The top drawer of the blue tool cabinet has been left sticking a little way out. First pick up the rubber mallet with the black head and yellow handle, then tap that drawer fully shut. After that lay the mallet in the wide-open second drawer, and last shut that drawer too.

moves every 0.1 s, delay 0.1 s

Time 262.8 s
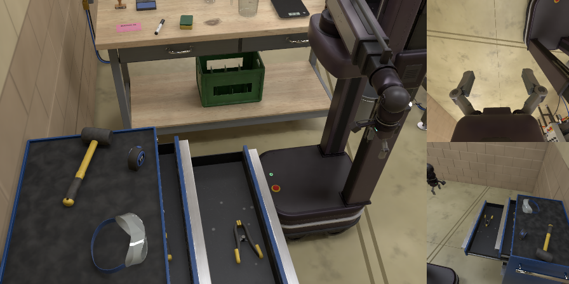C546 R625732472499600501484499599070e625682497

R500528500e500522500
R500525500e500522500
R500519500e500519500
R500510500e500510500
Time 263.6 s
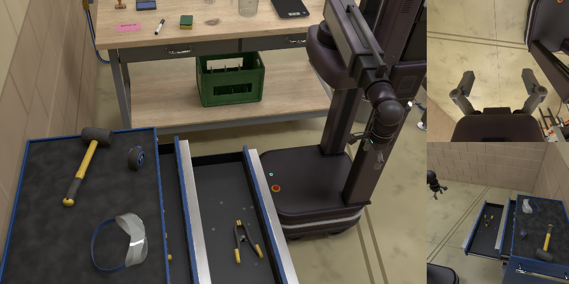C546 R623743473499600501483499599070e624695498

R458500505500494500500
R449500506500492500500
R445500507500491500500
R444500507500491500500
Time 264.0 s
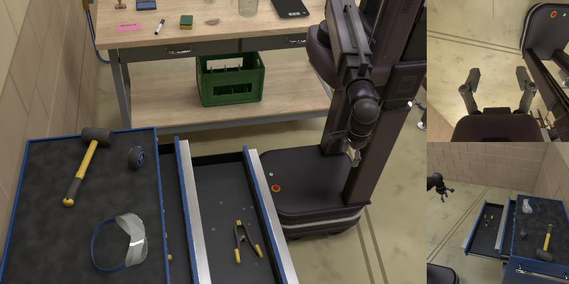C546 R606743475500600501474499597055e612695499

R444500507500491501500
R444500507500491501500
R444500507500491501500
R444500507500491501500
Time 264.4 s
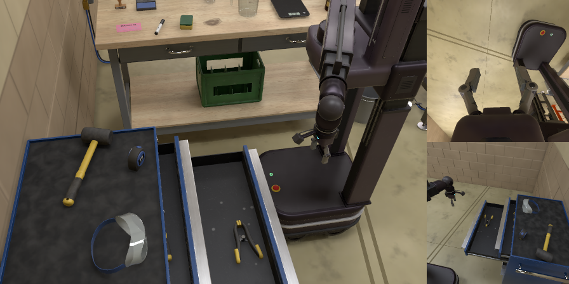C546 R582743479500600501462500592055e592695502

R444500506500491501500
R444500506500491501500
R444500507500491501500
R444500507500491501500
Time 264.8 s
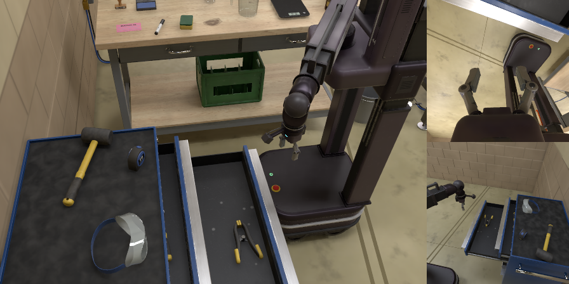C546 R558743482500600500450500586055e572695504

R444500507500491501500
R445500506500491501500
R445500506500491500500
R444500507500492500500
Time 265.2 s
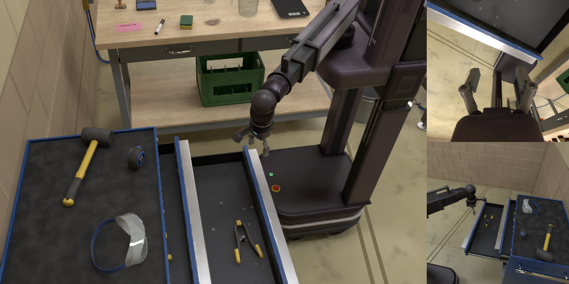C546 R534743485500600500438500579055e551695506

R444500507501492501500
R444500506501491501500
R445500506500491501500
R445500507500491501500
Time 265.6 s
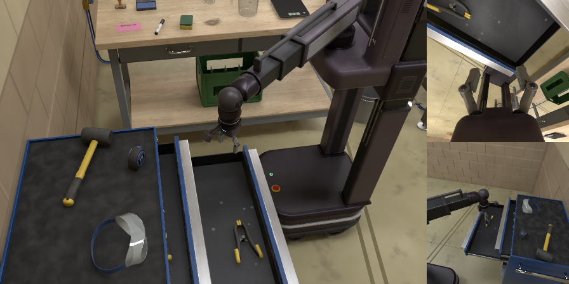C546 R510743488500600500429500570055e529695507

R445500507500491501500
R444500506500491500500
R444500506500491500500
R445500507500491501500
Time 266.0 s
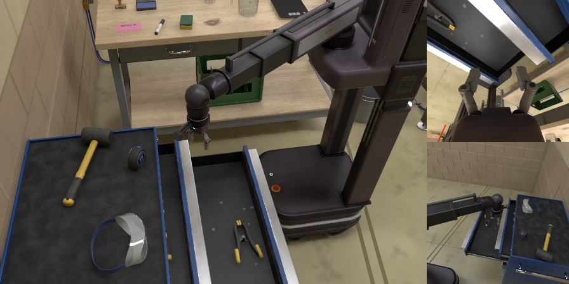C546 R486743492500600500420500560055e508695508

R445500507500492501500
R445500507500492501500
R445500507500491500500
R445500507501491500500
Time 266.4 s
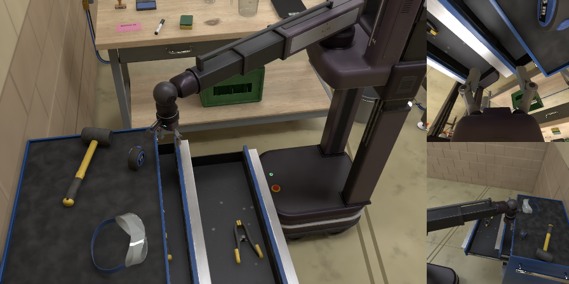C546 R462743495500600500413500549055e485695510

R444500507501491501500
R444500507500491501500
R445500507500492500500
R446500507500492500500
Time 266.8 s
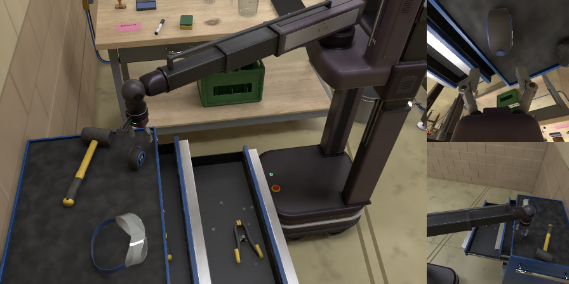C546 R438743499500600500407500537055e462695511

R445500506500491501500
R445500507500491501500
R445500507500491500500
R446500507500492500500
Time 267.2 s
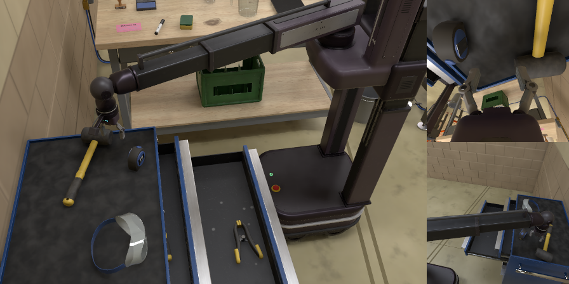C546 R414743502500600500403500524055e439695513

R455500505500493501500
R467500504500495501500
R483499502
R495500501500499500500
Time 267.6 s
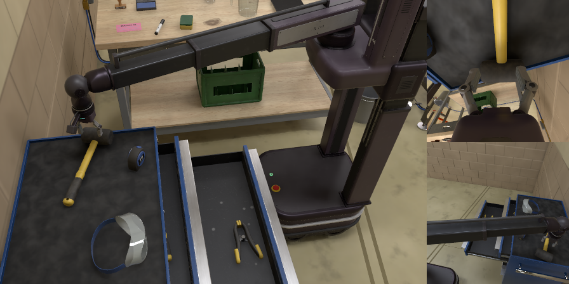C546 R396743504500600500401500515055e421695514

hold
hold
hold
R500505500e500505500
R500513500e500513500
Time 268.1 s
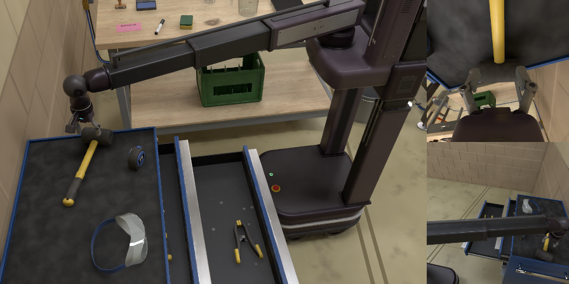C546 R396743504500600500401500514055e419695515

R500521500e500520500
R500526500e500522500
R500529500e500523500
R500529500e500522500
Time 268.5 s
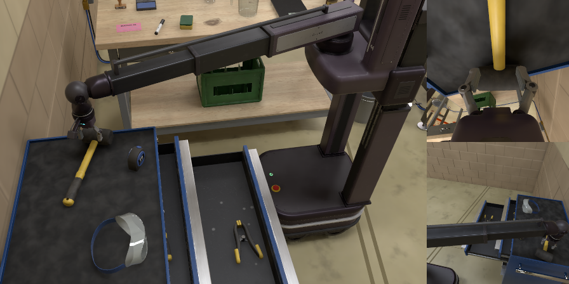C546 R396751504500600500401500514055e419702515

R500528500e500522500
R500524500e500522500
R500515500e500516500
hold
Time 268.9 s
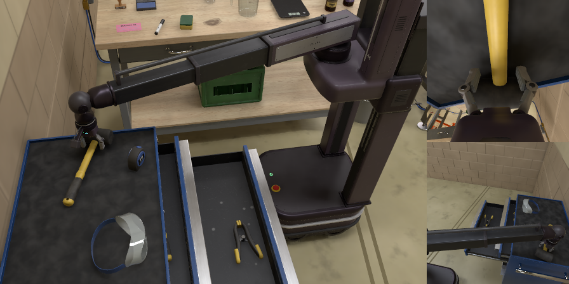C546 R396761504500600500401500514055e419712514

R500499500
hold
hold
R500500500500500500460
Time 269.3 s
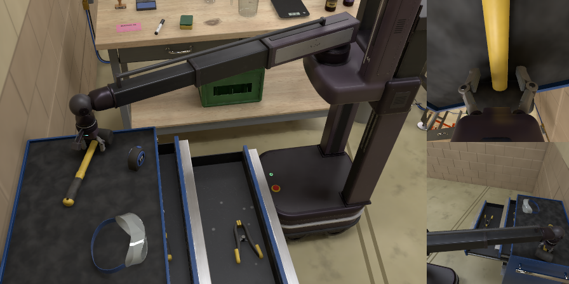C546 R396762504500600500401500514055e419713514

R500500500500500500460
R500500500500500500460
R500500500500500500460
R500500500500500500468
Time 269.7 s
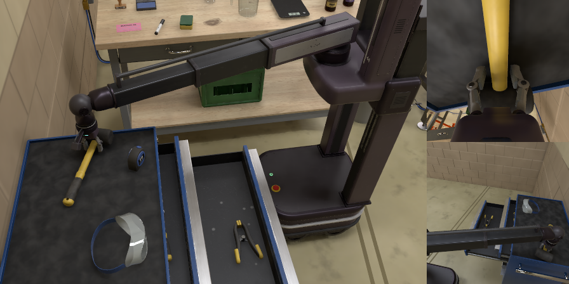C546 R396762504500600500401500514032e419713514

hold
hold
hold
hold
R501495500e501495500
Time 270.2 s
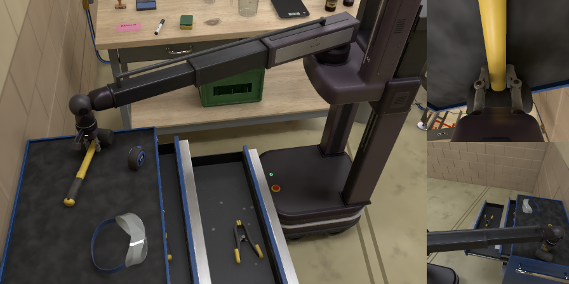C546 R396762504500600500401500514022e419713514

R501488500e501488500
R501479500e501481500
R500472500e500478500
R500468500e500477500
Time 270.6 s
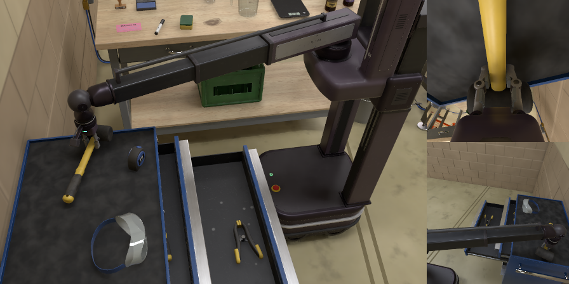C546 R396756504500600500401500514022e419709514

R500470500e500478500
R501470501e500478500
R501469501e500478500
R500471500e500478500
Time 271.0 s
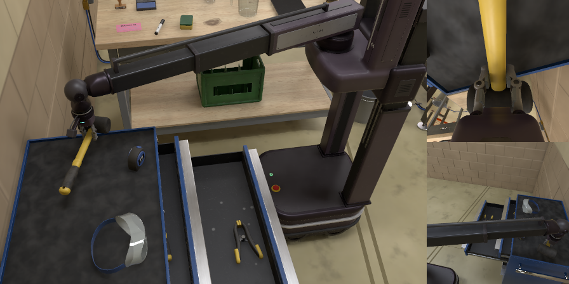C546 R396746504500600500401500514022e419699514

R500476500e500478500
R500485500
hold
hold
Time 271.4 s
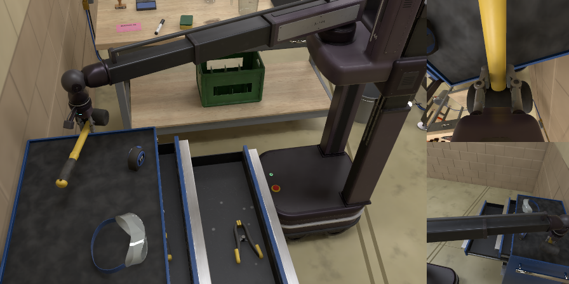C546 R396739504500600500401500514022e419690514

hold
hold
R513499497500499500500
R526499493500498500500
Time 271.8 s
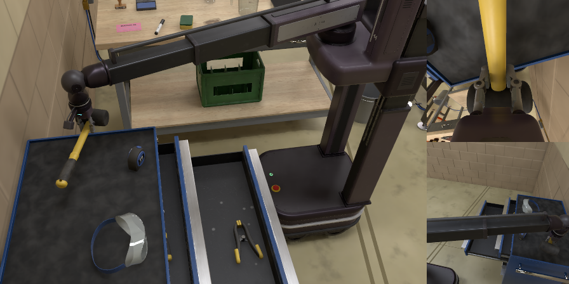C546 R396739504500600500401500514022e419690514

R540499488500497500500
R548499486500497500500
R552499485500497500500
R553500484500496500500
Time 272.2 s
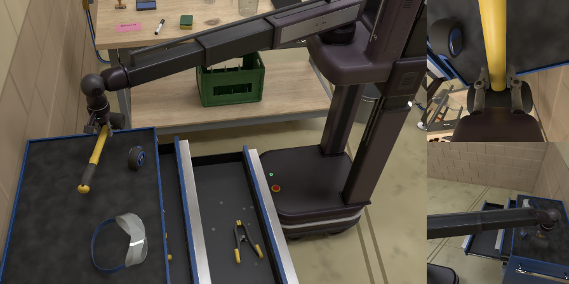C546 R414739499500600500401500510022e434690511

R552500485501496500500
R552499485500496500500
R552499484500496500500
R552499484500496500500
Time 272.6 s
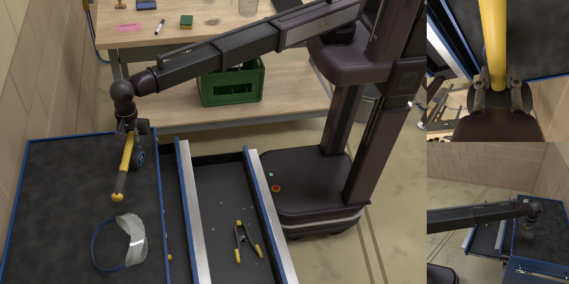C546 R436739491500600500400500504022e456690505

R552500484500497499500
R552500485500497499500
R551499485500496500500
R552499485500496500500
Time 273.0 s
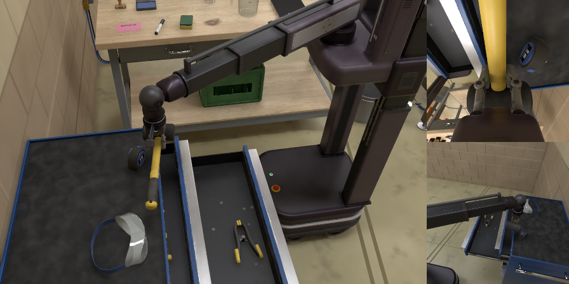C546 R459739484500600500400500499022e477690500

R552499485500496500500
R551500485500496499500
R552500484500496499500
R552500484500496500500
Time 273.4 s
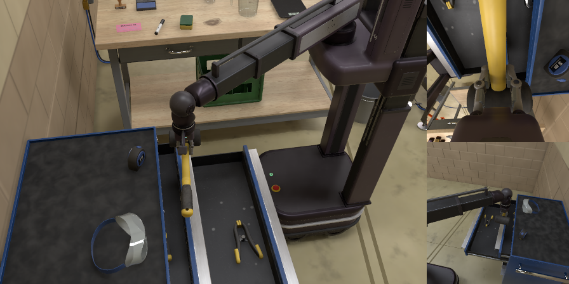C546 R481739477500600500400500493022e497690495

R552500485500497500500
R550500486500497499500
R541500488500497499500
R531500491500497500500
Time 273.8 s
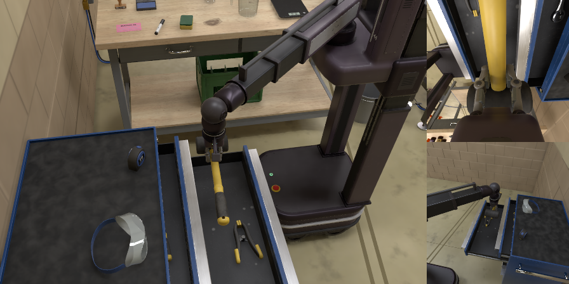C546 R503739470500600500401500488022e518690490

R516500495
R505500498
hold
hold
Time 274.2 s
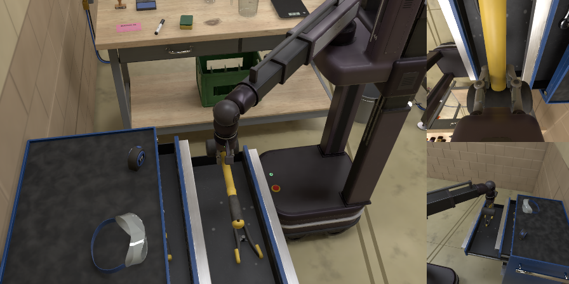C546 R509739468500600500401500486022e525690488

hold
R500503501e500505501
R500509501e500510500
R500515500e500517500
R500520500e500519500
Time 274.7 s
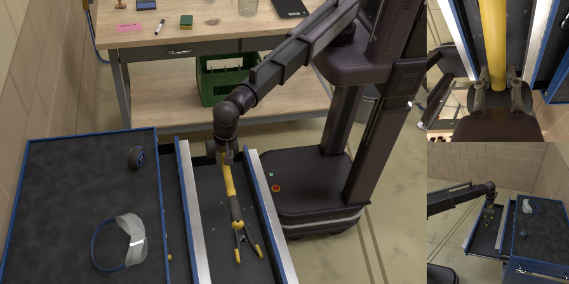C546 R509741468500600500401500486022e525692488

R500526500e500522500
R500527500e500523500
R500527500e500522500
R500526501e500522500
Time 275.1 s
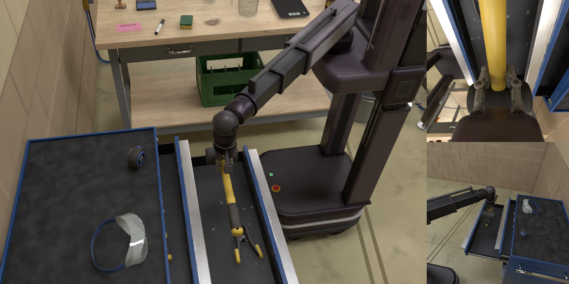C546 R509750468500600500401500486022e525701488

R500527501e500522500
R500526500e500522500
R500527500e500522500
R500527500e500522500
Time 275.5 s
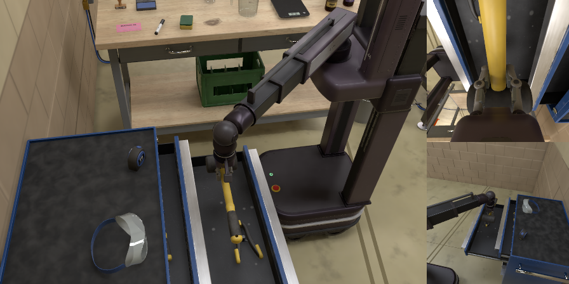C546 R509760468500600500401500486022e525711488

R500527500e500522500
R500526500e500522500
R500527501e500522500
R500526501e500522501
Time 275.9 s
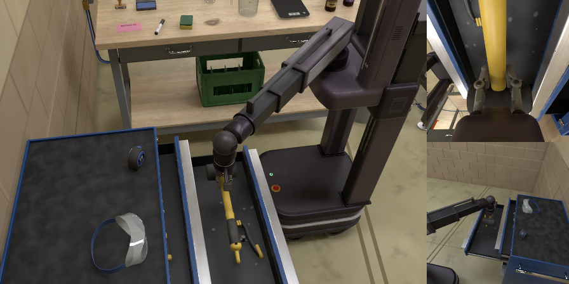C546 R509770468500600500401500486022e525721488

R500523500e500522500
R500518500e500519500
R501509500e500511500
Re500503500
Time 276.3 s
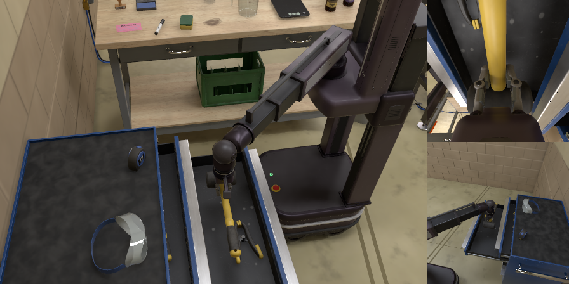C546 R509780468500600500401500486022e525731488

hold
hold
hold
R485500498
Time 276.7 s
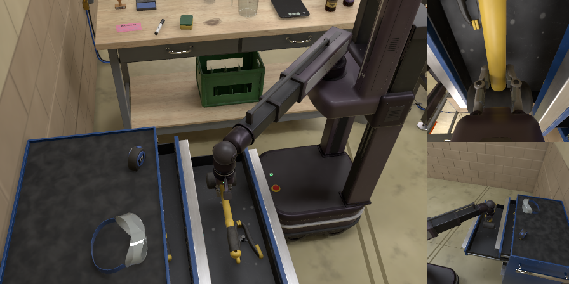C546 R509780468500600500401500486022e525731488

R469500495
R457500493
R452500492
R447499492
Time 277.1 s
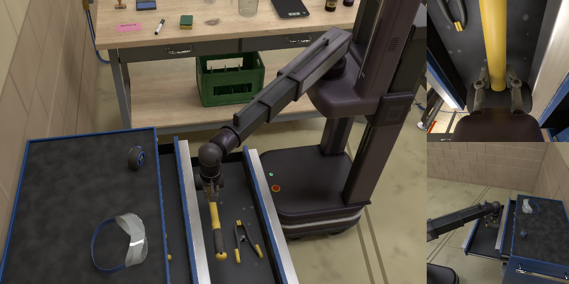C546 R493780466500600500401500487022e510731484

R448500492
R465500495
hold
R517499503
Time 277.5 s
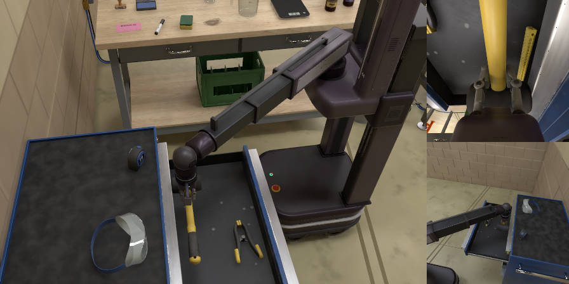C546 R479780464501600500401501487022e497731481

R535500507
R531499506
R513499503
hold
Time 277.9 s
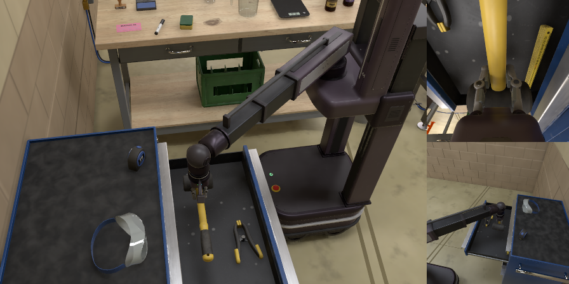C546 R489780466499600500401499486022e506731484

hold
hold
hold
hold
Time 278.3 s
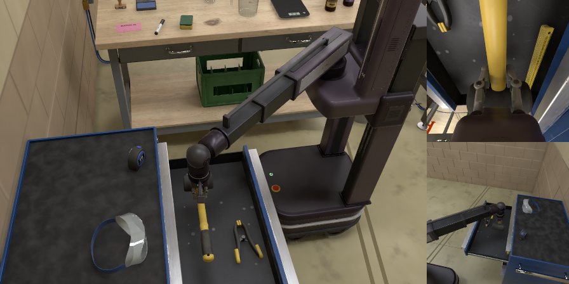C546 R489780465500600500401500486022e506731484

hold
hold
hold
hold
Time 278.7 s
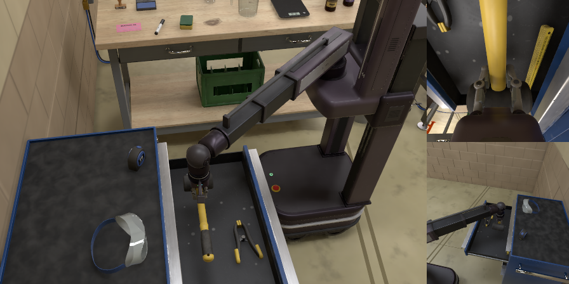C546 R489780465500600500401500486022e506731484

R501501500e500503500
R501506500e500508500
R500513500e500515500
R500520500e500519500
R500526500e500522500
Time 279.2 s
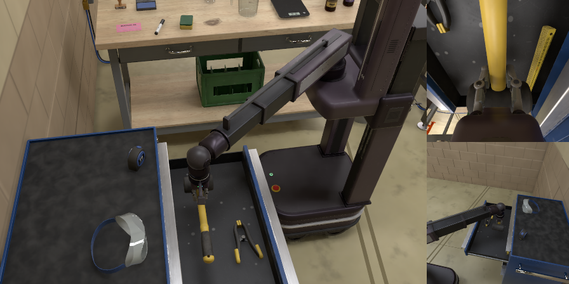C546 R489783465500600500401500486022e506734484

R500527500e500523500
R500527501e500522500
R500527501e500522500
R500527500e500522500
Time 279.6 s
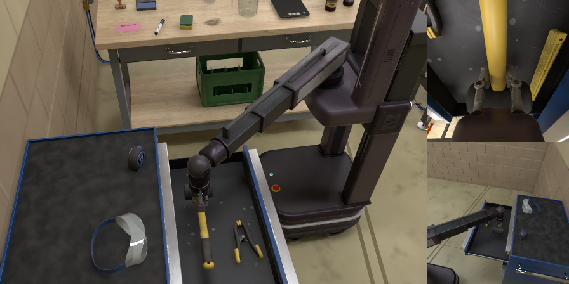C546 R489793465500600500401500486022e506744484

R500527500e500522500
R500527500e500522500
R500526500e500522500
R500526500e500522500
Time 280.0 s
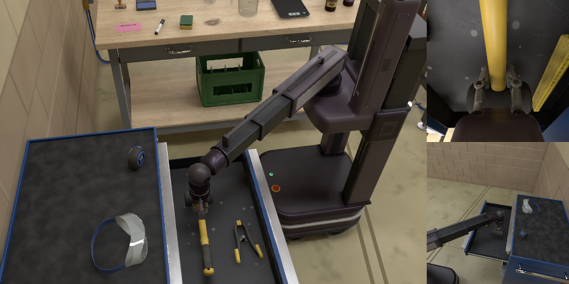C546 R489803465500600500401500486022e506754484

R500524500e500522500
R500518500e500520500
R500509501e500511500
R501501501e500503501
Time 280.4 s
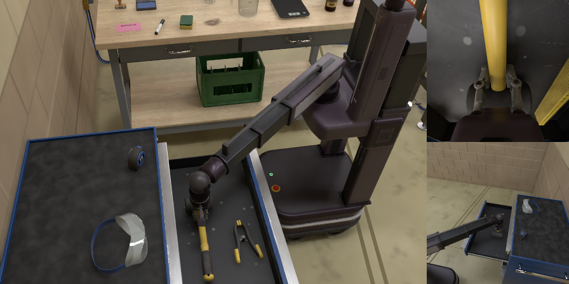C546 R489812465500600500401500486022e506763484

Re501501501
hold
hold
R500498500
hold
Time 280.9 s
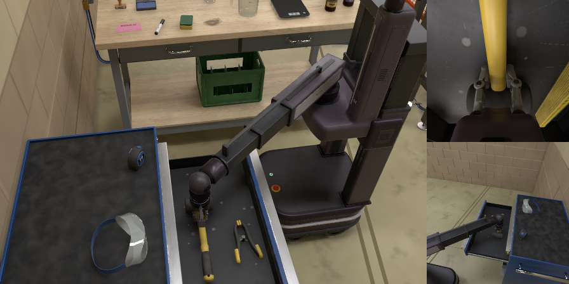C546 R489813465500600500401500486022e506764484

hold
hold
hold
R500501500500500501523
R501501501500500502500
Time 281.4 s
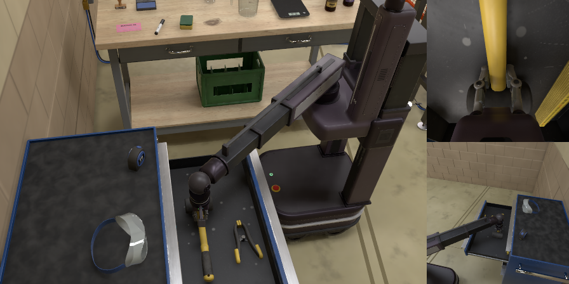C546 R489812465500600500401500486022e506763484

R501500501499500505500
R501499500498500508500
R501498500498500512500
R501496500497500516500
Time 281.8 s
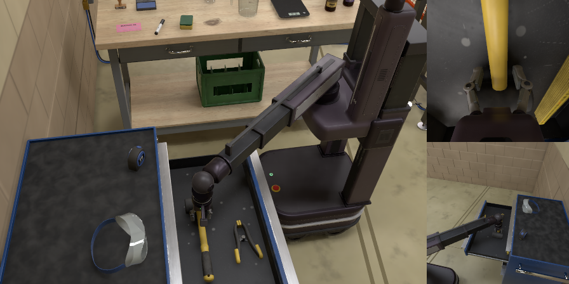C546 R489812465493600499401493486045e510764484

R501494501497500518500
R502492501497500518500
R504490500497500518500
R507487501497500519500
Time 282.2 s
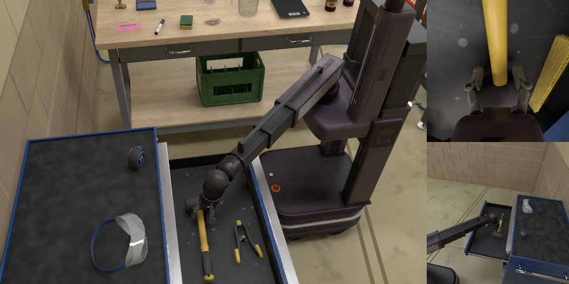C546 R490810466469595495406468487045e521764487

R511485502497500519500
R514484503497500518500
R516482503497500518500
R518481503497500518500
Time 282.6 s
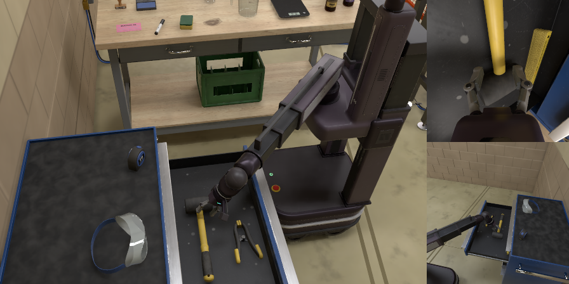C546 R494804466444582492418443488045e536764491

R525479504496500518500
R532477505496500518500
R538476507497500518500
R541476507497500517500
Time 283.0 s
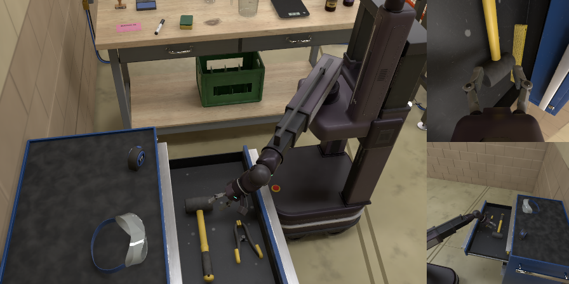C546 R505795468424564488436423492045e555764495

R545478508498500515500
R548481509498501512500
R550489509499501507500
R551496509500500503500
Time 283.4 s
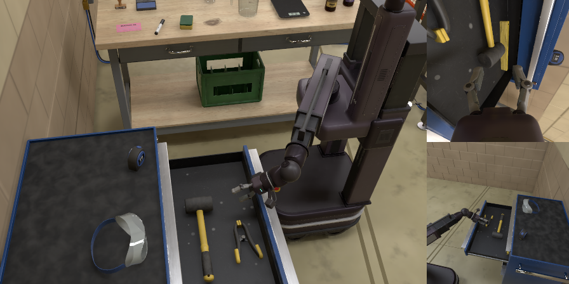C546 R524786471412545486455411495045e577764501

R551499509
R551500509
R551502509500500499500
R549504508500500497500
